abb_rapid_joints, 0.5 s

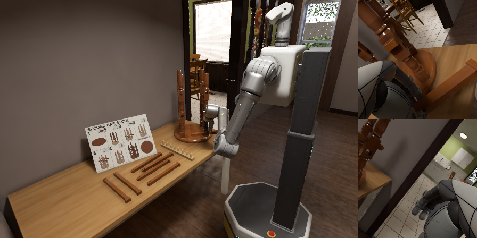R joints -29 71 -20 113 -37 -22 103, 424 -481 802, 34 -1 -94, 94 -3 34, 44, tips 14 21 134, 25 81 136, 6 81 135, -11 82 131. L joints 10 25 -52 121 14 -69 17, 441 31 746, 0 -1 -100, -69 73 0, 14, tips 16 -35 134, 24 -66 135, 6 -66 135, -11 -65 131. Torso joints 742. Base. Camera -198 1210 1411, 56 -73 -39, -80 -60 -4
T_ROB_R: MoveAbsJ [-29.0,70.9,-20.4,112.5,-37.4,-22.2,103.5], vmax, fine, tool0;
T_ROB_R: g_MoveTo 44.0;
T_ROB_R: Set_thumb [13.6,20.7,134.3];
T_ROB_R: Set_index [25.3,80.8,135.6];
T_ROB_R: Set_middle [6.5,81.0,135.1];
T_ROB_R: Set_ring [-11.0,81.7,131.4];
T_ROB_L: MoveAbsJ [10.3,25.1,-52.5,120.8,13.9,-69.0,17.0], vmax, fine, tool0;
T_ROB_L: g_MoveTo 14.2;
T_ROB_L: Set_thumb [16.1,-35.5,134.2];
T_ROB_L: Set_index [24.0,-65.9,135.5];
T_ROB_L: Set_middle [6.1,-65.7,135.0];
T_ROB_L: Set_ring [-11.1,-64.9,131.3];
Set_torso [741.8];
Set_base [0.0,0.0,0.0];

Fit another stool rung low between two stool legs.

T_ROB_R: MoveAbsJ [-28.8,70.9,-20.7,112.6,-37.3,-22.3,103.4], vmax, fine, tool0;
T_ROB_R: g_MoveTo 44.5;
T_ROB_R: Set_thumb [13.9,20.6,134.4];
T_ROB_R: Set_ring [-11.6,81.1,131.1];
T_ROB_L: MoveAbsJ [9.5,11.5,-61.1,119.4,-3.5,-80.4,28.8], vmax, fine, tool0;
T_ROB_L: g_MoveTo 0.5;
T_ROB_L: Set_thumb [17.1,-63.5,123.2];
T_ROB_L: Set_index [22.1,-47.8,128.5];
T_ROB_L: Set_middle [6.4,-58.2,131.1];
T_ROB_L: Set_ring [-11.0,-60.5,129.5];
Set_base [0.0,-0.2,0.0];
